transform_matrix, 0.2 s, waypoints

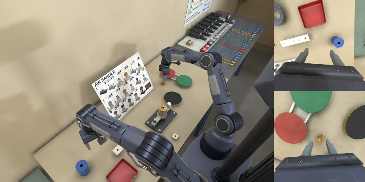R 579 -404 62, 0 0 -100, -65 76 0, 46. L 508 305 180, 0 0 -100, 33 94 0, 75. Base. Camera 89 508 969, 44 -54 -72, -77 -63 -1
right matrix: -0.762 -0.648 0.001 0.579 -0.648 0.762 -0.003 -0.404 0.001 -0.003 -1.000 0.062; gripper: 0.046
left matrix: -0.943 0.334 0.000 0.508 0.334 0.943 -0.002 0.305 -0.001 -0.002 -1.000 0.180; gripper: 0.075
base: 0.000 0.000 0.000

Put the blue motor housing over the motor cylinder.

right matrix: -0.758 -0.653 -0.003 0.579 -0.653 0.758 -0.003 -0.405 0.005 0.000 -1.000 0.062
left matrix: -0.926 0.377 0.003 0.520 0.377 0.926 -0.001 0.355 -0.003 0.000 -1.000 0.176; gripper: 0.079
